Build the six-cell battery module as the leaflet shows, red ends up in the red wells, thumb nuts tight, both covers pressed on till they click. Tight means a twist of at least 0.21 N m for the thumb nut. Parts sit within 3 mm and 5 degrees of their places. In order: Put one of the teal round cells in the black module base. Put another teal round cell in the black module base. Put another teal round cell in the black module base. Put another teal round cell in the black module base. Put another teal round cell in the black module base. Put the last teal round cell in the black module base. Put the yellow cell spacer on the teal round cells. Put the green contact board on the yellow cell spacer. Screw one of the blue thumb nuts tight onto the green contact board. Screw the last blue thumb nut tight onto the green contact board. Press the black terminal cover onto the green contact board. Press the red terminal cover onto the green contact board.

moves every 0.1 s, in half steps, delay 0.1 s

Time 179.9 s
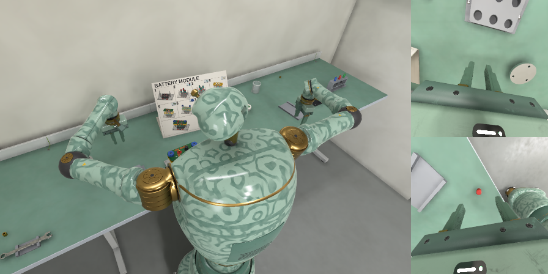C545 R639722505501600499515499401069e650657433 L406709446500600500413500450025e397664376

R499498498
R499504498500500500464
R500528500
R503552501
R503562503
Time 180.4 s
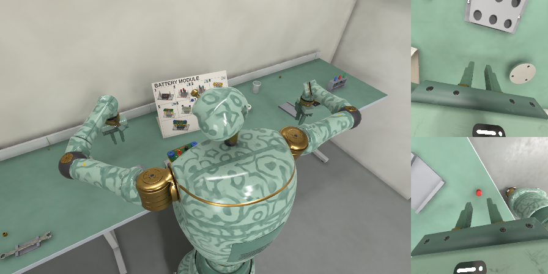C545 R639728505501600499515499401033e649657434 L406709446500600500413500450025e397664375

R505560502
R503550501
R500538500
R498520501
hold
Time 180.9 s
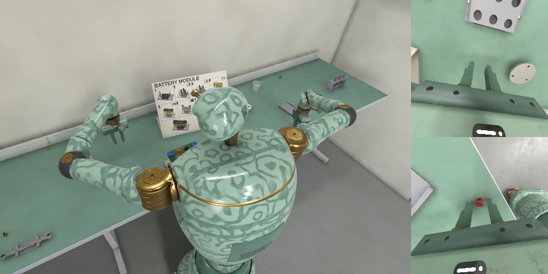C545 R640740505501600499515499401033e647658438 L406709446500600500413500450025e397664375

hold
R501498497
hold
R500498500500500500473
hold
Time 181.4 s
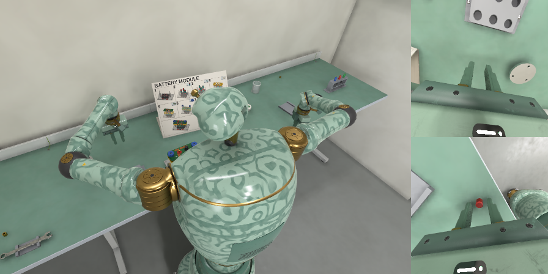C545 R640739505501600499515499401019e647658438 L406709446500600500413500450025e397664375

hold
hold
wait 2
R502482499
R502460499
R499434498
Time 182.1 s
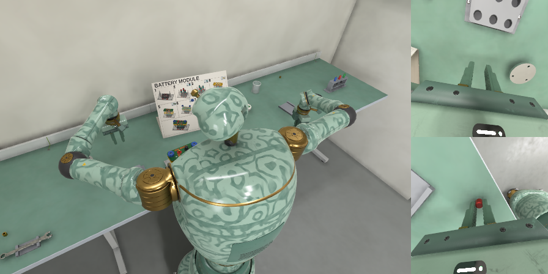C545 R640737505501600500515499401015e648658436 L406709446500600500413500450025e397664375

R499420498
R499410498
R495410498
R474422490497498499500
R445438478497496499500
